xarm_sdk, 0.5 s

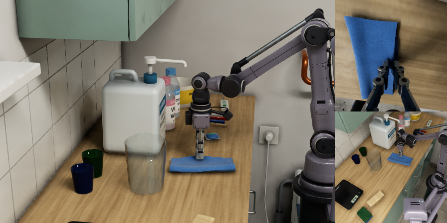R 372 -93 32, 0 0 -100, 17 -98 0, 8. Camera 207 1524 767, 15 -93 -34, -99 -16 0
arm.set_servo_cartesian([372.2, -92.7, 32.1, -180.0, 0.0, 10.0])
arm.set_gripper_position(68)

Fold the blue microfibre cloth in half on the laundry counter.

arm.set_servo_cartesian([360.2, -90.8, 95.6, -180.0, 0.0, 10.0])
arm.set_gripper_position(638)
